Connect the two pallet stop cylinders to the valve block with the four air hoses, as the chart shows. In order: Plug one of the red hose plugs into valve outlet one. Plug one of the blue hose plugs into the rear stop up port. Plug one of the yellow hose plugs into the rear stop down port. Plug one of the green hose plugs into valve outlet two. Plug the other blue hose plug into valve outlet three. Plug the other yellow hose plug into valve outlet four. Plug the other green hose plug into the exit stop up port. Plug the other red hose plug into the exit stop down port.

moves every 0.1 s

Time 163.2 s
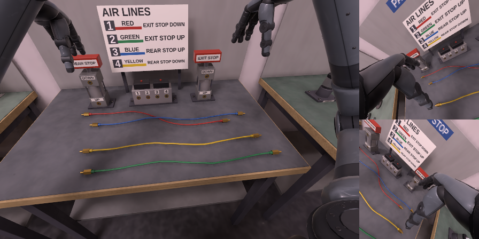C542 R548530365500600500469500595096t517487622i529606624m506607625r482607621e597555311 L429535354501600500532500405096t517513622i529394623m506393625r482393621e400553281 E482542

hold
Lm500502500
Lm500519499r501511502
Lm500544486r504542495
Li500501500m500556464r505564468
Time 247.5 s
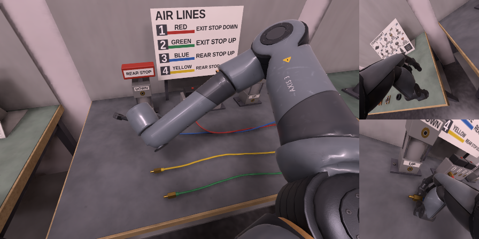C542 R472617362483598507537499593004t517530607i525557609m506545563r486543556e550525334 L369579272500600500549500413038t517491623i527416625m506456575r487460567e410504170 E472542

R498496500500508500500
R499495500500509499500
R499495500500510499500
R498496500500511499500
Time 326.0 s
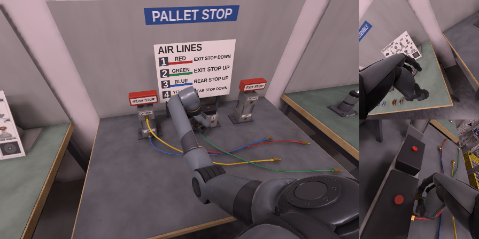C542 R521642392474596504596526491000t515537606i525556609m506544565r487542557e521606306 L369579273500600500549500413038t517491623i527416625m506456575r487460567e410504170 E472542

R496499507t505513494i499485491m500501499r500501499 L499501501e507490506
R496498507
hold
hold
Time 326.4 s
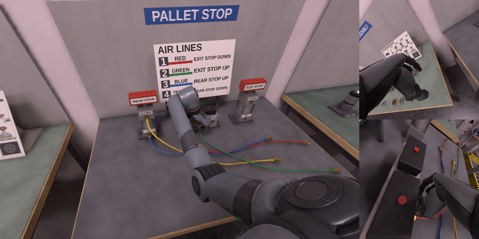C542 R521642392474596504596526491000t515538606i525556609m506545564r486543556e520606307 L369579272500600500549500413038t517491623i527416625m506456575r487460567e411502172 E472542

R497499505 Le493510494
hold
hold
hold
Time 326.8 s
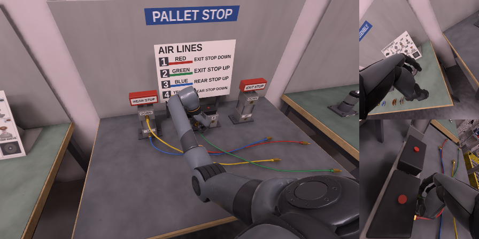C542 R521642393474596504596526491000t515538606i525557609m506545564r486543556e521606307 L369579273500600500549500413038t517491623i527416625m506456575r487460567e410504170 E472542

hold
hold
R498499504t505511495
R499500502t504509496i499487493
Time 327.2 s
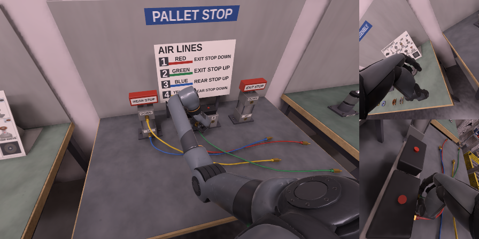C542 R521642392474596505596526491000t515538606i525556609m506545564r486543556e521606306 L369579272500600500549500413038t517491623i527416625m506456575r487460567e410504170 E472542

R500500500t504507497i499489494
R500500499t503506498i499490495
R500500498t503505498i499491495
R500500497
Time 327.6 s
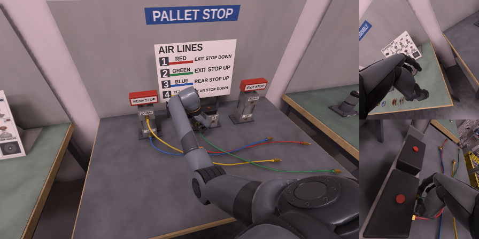C542 R522642391474596505596527491000t516537607i525556610m506545564r486543556e521607305 L369579272500600500549500413038t517491623i527416625m506456575r487460567e410504170 E472542

Rt502505498i499492496
R501500498 L500500500e505491506
Rt502502499i500496497m500500502r500499502
Rt501497500i500502499m500499507r500499505 L500499500
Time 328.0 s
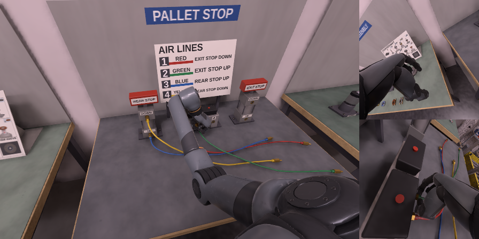C542 R522642391474596505596527492000t517536607i525556609m506545565r487542557e521607304 L369579272500600500549500413038t517491623i527416625m506456575r487460567e411502171 E472542

Rt501494501i501506499r500497507
Rt501494501i501507500m500500506r500498507
R499500500t500495500i500506500m500500506r500499505 L500500499e495509494
Rt500498500i500502500r500500504
